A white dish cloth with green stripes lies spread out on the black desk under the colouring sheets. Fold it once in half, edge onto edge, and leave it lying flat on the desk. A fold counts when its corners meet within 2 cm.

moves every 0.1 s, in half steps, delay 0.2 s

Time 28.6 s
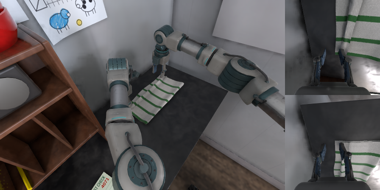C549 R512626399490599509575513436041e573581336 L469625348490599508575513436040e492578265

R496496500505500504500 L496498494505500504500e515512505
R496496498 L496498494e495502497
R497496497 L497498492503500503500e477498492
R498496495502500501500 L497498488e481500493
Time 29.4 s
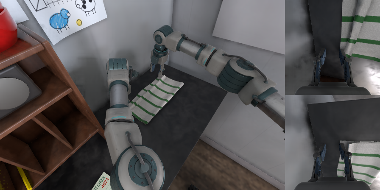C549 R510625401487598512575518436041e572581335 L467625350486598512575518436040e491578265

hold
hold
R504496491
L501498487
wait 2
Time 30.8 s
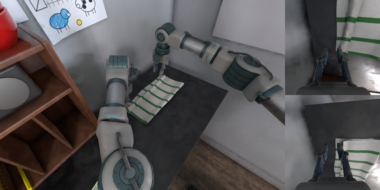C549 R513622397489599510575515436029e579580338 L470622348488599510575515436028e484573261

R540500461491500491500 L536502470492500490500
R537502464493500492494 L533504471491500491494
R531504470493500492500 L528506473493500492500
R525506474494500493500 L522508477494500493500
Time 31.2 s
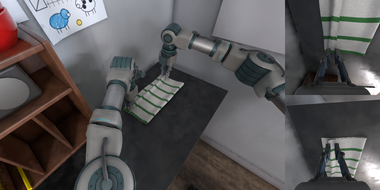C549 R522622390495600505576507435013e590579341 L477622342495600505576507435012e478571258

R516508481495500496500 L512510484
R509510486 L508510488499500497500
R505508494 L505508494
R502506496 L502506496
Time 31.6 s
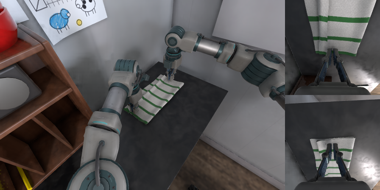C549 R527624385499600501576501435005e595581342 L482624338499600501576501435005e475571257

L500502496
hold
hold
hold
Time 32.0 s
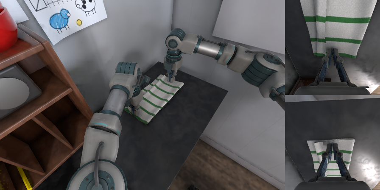C549 R528626384500600501576501435005e596582342 L482626338500600500576500435005e475572257

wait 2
R499496497 L501496498
R498496499 L500496500
R500496500
hold
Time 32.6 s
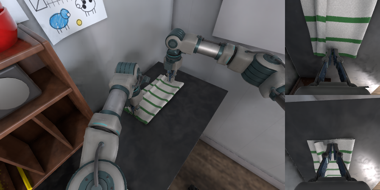C549 R528626385500600501576501435005e596582342 L482626338500600500576501435005e475572257

hold
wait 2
R500498496 L500500496
R500500496
R499502497 L500500496
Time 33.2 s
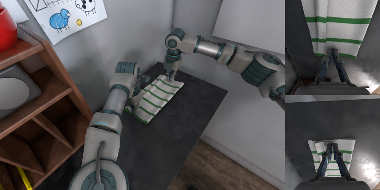C549 R528626385500600501576501435005e595582342 L482626338500600500576501435005e476572257

R501500498 L500500496
R502500496 L500502496
R500500496
R500500496500500500505 L500500496500500500505
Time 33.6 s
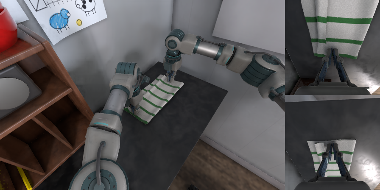C549 R528627385500600501576501435005e595582342 L482627338500600500576501435005e476573257

R499500497 L500502496
R498502499500500500508 L499500497500500500507
R496500500 L498500499
R495500502498500499506 L496502500500500500505
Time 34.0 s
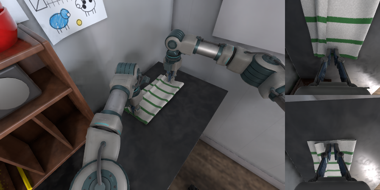C549 R527627385499600501576501435011e595582342 L482627338500600500576501435011e476573257

R495502502
R496502500500500500506 L496502498500500500505
R496500500 L496500500
R495500502500500500506 L496500500500500500504
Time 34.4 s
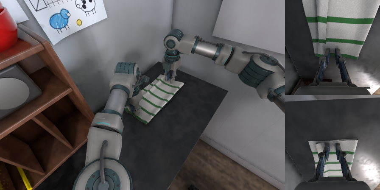C549 R526627386500600500576500435021e593582341 L481627339499600500576501435018e477573258

R495500502 L496502498
R496500500500500500505 L496502498500500500505
R496500500 L496502498
R495500502500500500506 L496500498500500500505
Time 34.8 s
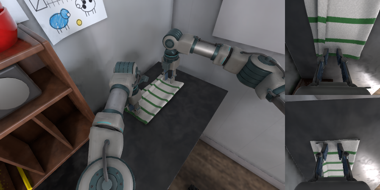C549 R525627387500600500576500435032e592582341 L481627339500600500576500435026e478574259

R495500502 L496500498
R496500500 L496502498
R498500499
hold
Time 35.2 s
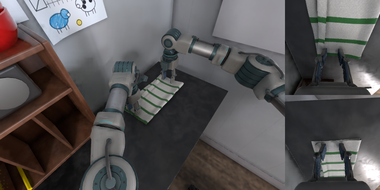C549 R524627388500600500576500435040e590582341 L480627340500600500576500435033e479574259

hold
R499500497502500501504 L497502497500500500503
R498502499 L496500498
R497502501500500500506 L496502498500500500507
R496500500 L496502498
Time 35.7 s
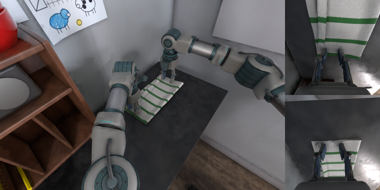C549 R524627388500600500576500435043e589582341 L480627340500600500576500435034e480575260

R496500500500500500505 L496500498502500501504
R496500500 L496500498
R496500500500500500505 L495500497500500500505
R497502501 L495502497
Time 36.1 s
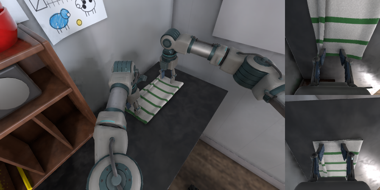C549 R523628388500600500576500435053e588582340 L479627341500600500576500435044e481575260

R497500501500500500504 L496500498500500500504
R496500498 L497500497
R496500500500500500505 L497502497502500501504
R496502500 L497502497
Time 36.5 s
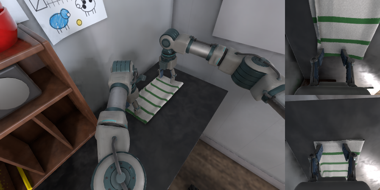C549 R523628389500600500576500435061e586582340 L478628342500600499576500435053e483576261

R496500498503502499504 L495500496501498498505
R498500499 L497502497
R497500501500500500505 L497502497500500500504
R497502501 L498502495
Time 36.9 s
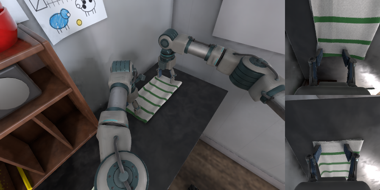C549 R522629390500600500576500435069e585582340 L477628343500600500576500435061e484577262

R498500499 L498500495
hold
hold
hold
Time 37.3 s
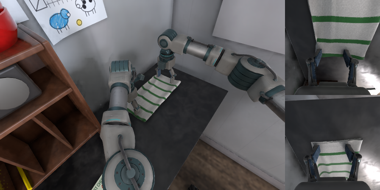C549 R521629391500600500576500435075e583582339 L477628343500600500576500435065e487578263

R499494497 L502496492
R501488498 L502490492502502501500
R502480496 L502482490
R503474493 L503474488
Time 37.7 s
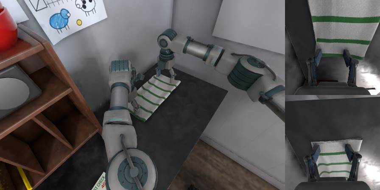C549 R521629391500600500576500435074e583582339 L477628344500600500576500435065e488578263

R504470491 L506470487
R506468492 L506468487
R507470490 L505470485
R507472490 L505474485
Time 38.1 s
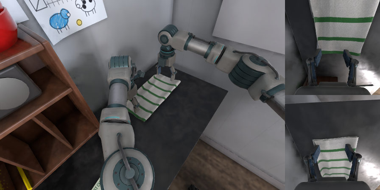C549 R521624390500600500576500435074e583580339 L477623343500600500575501434065e487575263

R504476491 L504478486
R503482495 L505484489
L504492491
hold
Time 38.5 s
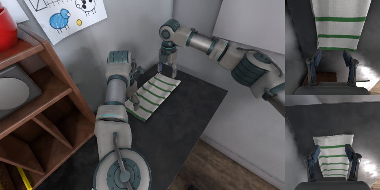C549 R522619389500600500576500435074e585578339 L478618342499600500576501434065e485572261

hold
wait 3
R503496495 L501498489
L501500487
R501496494
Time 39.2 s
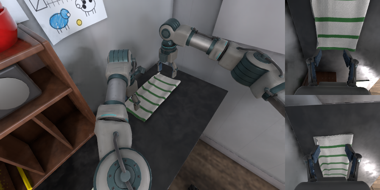C549 R522618390500600500576500435074e584578339 L478618342500600500576500434065e485571261

hold
R502498496 L502496492
hold
L505496489500500500495
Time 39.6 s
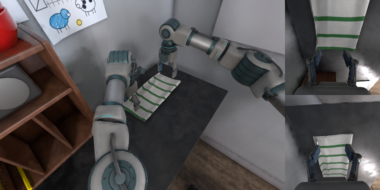C549 R522618389500600500576500435074e585578339 L478618342500600500576501435065e484571261

L509494485
L512490479500500500489
L515486472
L516486470500500500495
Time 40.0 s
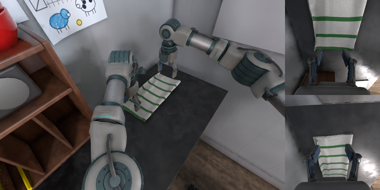C549 R523618389500600500576500435074e585578339 L479617340499600500575501434058e482570260

L514488474
L510492483
L508494488
L504494491
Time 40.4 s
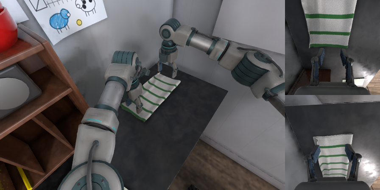C549 R523618389500600500576500435074e585578339 L482615336499600500575501434049e475567255

hold
hold
hold
hold
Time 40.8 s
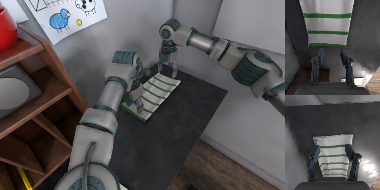C549 R523618389500600500576500435074e585578339 L483615335499600500576501435049e474566254

hold
L501498498
hold
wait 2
L493496501502500501496
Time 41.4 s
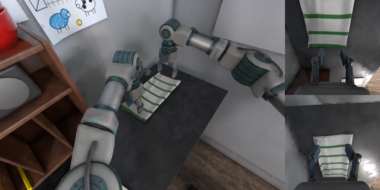C549 R523618389500600500576500435074e585578339 L483615335499600500576500434049e474566255

L489496506504500502492
L482500511506500505500
L475502515507500508496
L470502517507500510500
L467504518508500510495
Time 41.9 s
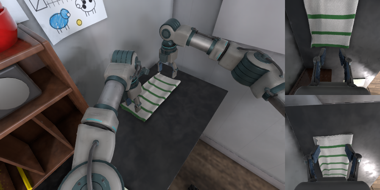C549 R523618389500600500576500435074e585578339 L481615337498600502575503434041e475566255

L468506521511500510500
L467508520510500511500
L469512519508500510500
L473516516507500508500
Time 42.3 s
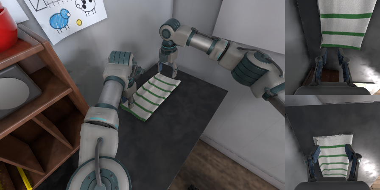C549 R523618389500600500576500435074e585578339 L474616342491599508575512435032e477568257

L478518514508500506500
L481516509506500505500
L486516502503500503500
L491518500
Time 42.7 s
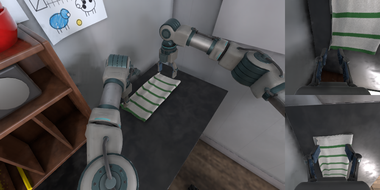C549 R523618389500600500576500435074e585578339 L468620347485598513574520436032e480571259

L497514497
L501510494
L502506492
L502504492
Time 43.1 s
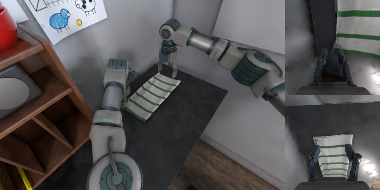C549 R523618389500600500576500435074e585578339 L466624349484598514574522436032e481574260

hold
hold
hold
hold
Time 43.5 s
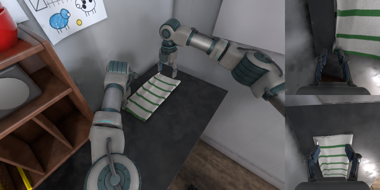C549 R523618389500600500576500435074e585578339 L466626349484598514574522436032e480575260

hold
L502496492
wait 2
L502498492
hold
L501496494500500500492
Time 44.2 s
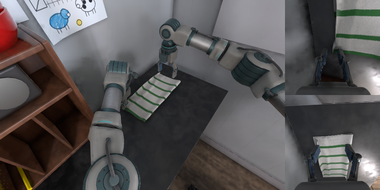C549 R523618389500600500576500435074e585578339 L466626349484598514574522436032e480574260

L501496494
hold
hold
L502498492502500501492
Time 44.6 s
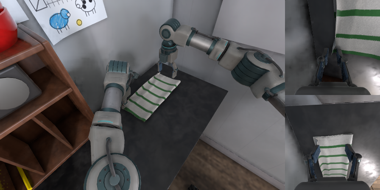C549 R523618389500600500576500435074e585578339 L466626349484598514574522436024e480574260

hold
L499498493
hold
hold
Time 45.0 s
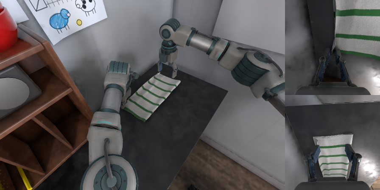C549 R523618389500600500576500435074e585578339 L466626348483597515574522436016e479574259

L501496494500500500493
hold
L501498494
hold
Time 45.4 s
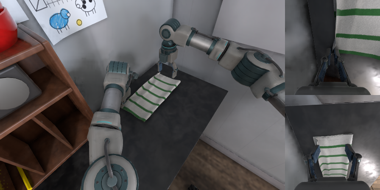C549 R523618389500600500576500435074e585578339 L466626348483598515574522436008e479574259

hold
L502496492500500500495
L502498492
hold
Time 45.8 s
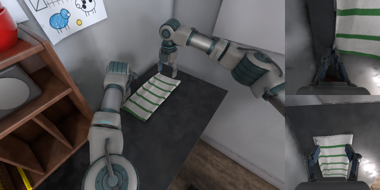C549 R523618389500600500576500435074e585578339 L466626348483598514574522436006e480574259

hold
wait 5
L502496492
L503496488
L504496486
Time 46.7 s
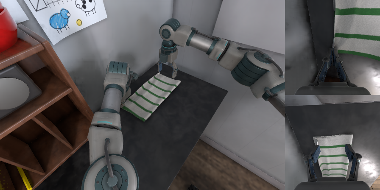C549 R523618389500600500576500435074e585578339 L466626348483598514574522436002e479574259

L503496484
L505496485
L505496485
L505496485
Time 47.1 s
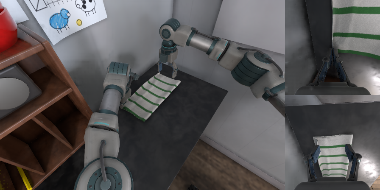C549 R523618389500600500576500435074e585578339 L466626347483597514574522436002e476573258

L505496485
hold
hold
hold
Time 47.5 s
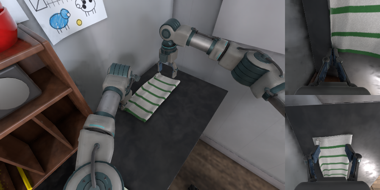C549 R523618389500600500576500435074e585578339 L467626345483597515574522436002e473572256

hold
hold
L502498496
L501498498
hold
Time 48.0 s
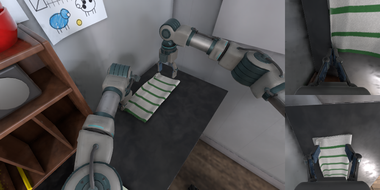C549 R523618389500600500576500435074e585578339 L467626344483598514574522436002e473572255

L500496496
hold
hold
R495496496502500501491
R486496496502500501482
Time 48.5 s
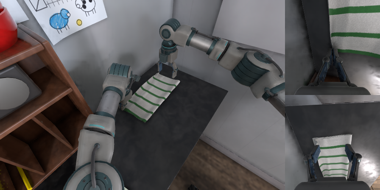C549 R523618389500600500576500435074e585578339 L467626345483598514574522436002e474572256

R477496498503500503500
R469496501505500504488
R466498502505500504500
R464498501504500506490
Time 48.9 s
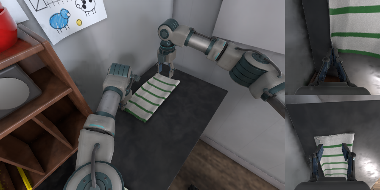C549 R520618390499600501576502435056e582578339 L467626345483598514574522436002e474572256

R465502499506500507500
R467506500506500505497
R471508500505500504500
R477510498
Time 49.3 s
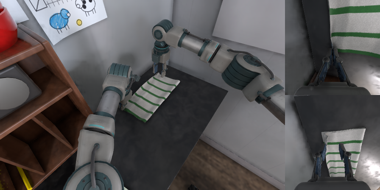C549 R512619391495600504576507435039e575578336 L467626345483598514574522436002e474572256

R486514498504500502500
R493518497
R500518496
R503514495
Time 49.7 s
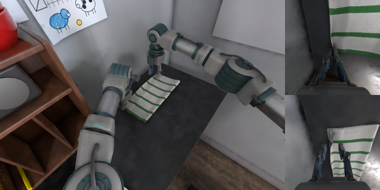C549 R506622392493600506576509435037e569579333 L467626345483598514574522436002e474572256

R503510495
R503504495
R503500493
hold
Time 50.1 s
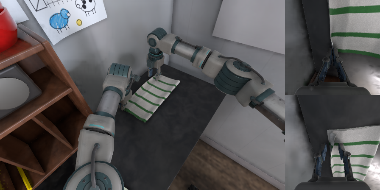C549 R506626392493600507576510435037e569581334 L467626345483598514574522436002e474572256

R503496495499500502490
R503496495
hold
hold
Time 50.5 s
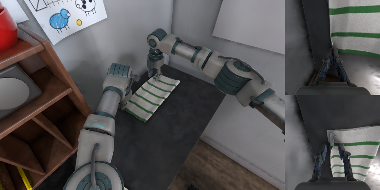C549 R506626392492599507575510435034e569581334 L467626345483598514574522436002e474572256

hold
R503498495503500499491
hold
R503498493500500500500
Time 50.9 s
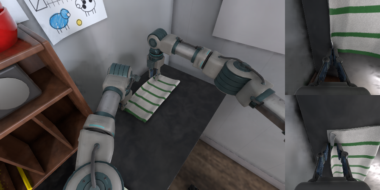C549 R506626392492599507575510435024e569581334 L467626345483598514574522436002e474572256

hold
R503498495500500500492
hold
hold
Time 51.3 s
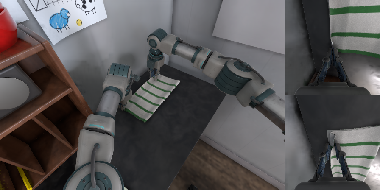C549 R506627392492599507575510435015e570581334 L467626345483598514574522436002e474572256

hold
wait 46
R502498492500500500495
hold
R503498493
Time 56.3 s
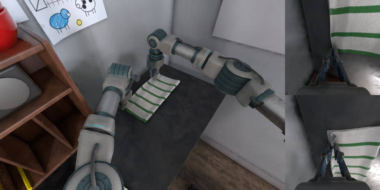C549 R506627393492599507575510435009e569581334 L467626345483598514574522436002e474572256

hold
hold
hold
hold
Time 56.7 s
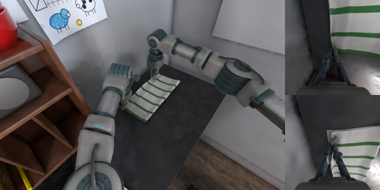C549 R506627392492599507576510435002e570582334 L467626345483598514574522436002e474572256

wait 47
R505492494 L502496492
R509488491 L503494488499500497500
R512478488 L507482485498500495500
R514468484499500497500 L511470485494500493500
R517462482497500497500 L515462483494500493500
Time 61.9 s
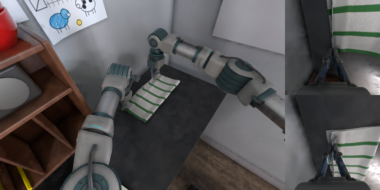C549 R507626392492599507576510435002e571581335 L468625344485598514574521436002e473572255

R517462477495500496500 L518460480494500493500
R519462478e506482501 L517458477493500492500
R521460479497500497500e506478501 L520460476493500492500
R523462480495500496500 L522462477494500495500
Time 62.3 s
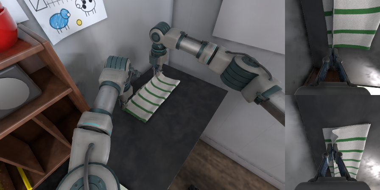C549 R510619389495600505576507435002e575579336 L471617341489599510575515435002e473568255

R524462478495500496500 L524460476494500493500
R524462478497500497500 L524460476493500492500
R524460476497500497500 L523460475493500492500
R525460474495500496500 L523460473493500492500
